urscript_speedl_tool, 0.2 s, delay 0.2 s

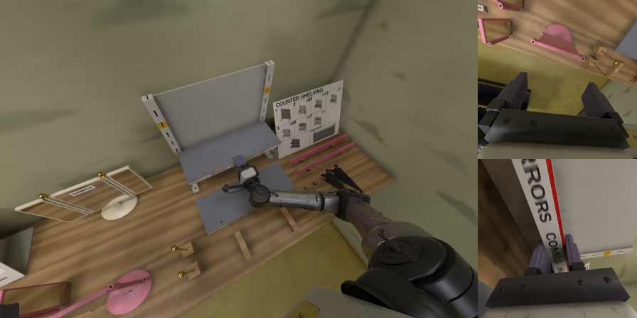R -4 578 350, -46 -1 89, 1 -100 -1, 28. L -389 328 -108, 0 100 0, 82 0 57, 94. Head -35 58. Camera 737, 0 85 53, 100 0 0

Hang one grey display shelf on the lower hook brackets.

speedl(in_tool([0.007, -0.012, -0.005, 0.00, 0.00, 0.00]), a=5) # right
rq_move(255) # right
speedl(in_tool([0.000, 0.000, 0.000, 0.00, 0.00, 0.00]), a=5) # left
rq_move(0) # left
set_head([0.00, 0.00])
